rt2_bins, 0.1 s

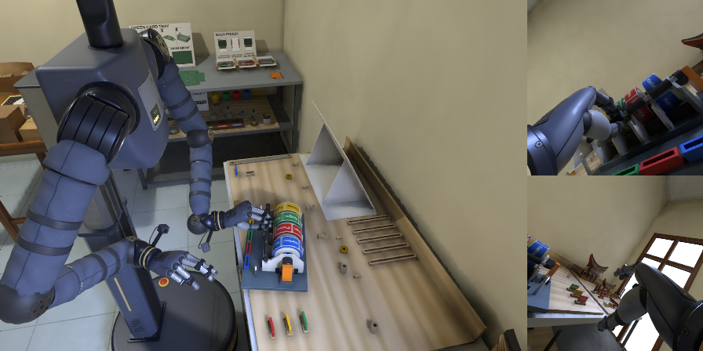R 223 -261 138, 73 -39 -57, 50 -27 82, 93, tips 15 -7 124, 24 101 125, 6 101 125, -10 40 66, -21 39 59. L 403 -33 94, 88 1 -47, -47 5 -88, 5, tips 16 -36 124, 24 -55 126, 6 -56 125, -10 -43 55, -22 -42 51. Base. Camera 358 -786 891, 4 78 -62, 100 -5 -1

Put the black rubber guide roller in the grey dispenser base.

0 128 128 128 128 128 128 7 128 128 128 128 128 128 128 128 128 128 128 128 128 128 128 129 128 127 128 128 129 255 128 128 128 128 128 128 128 128 128 128 128 128 128 128 128 128 128 128
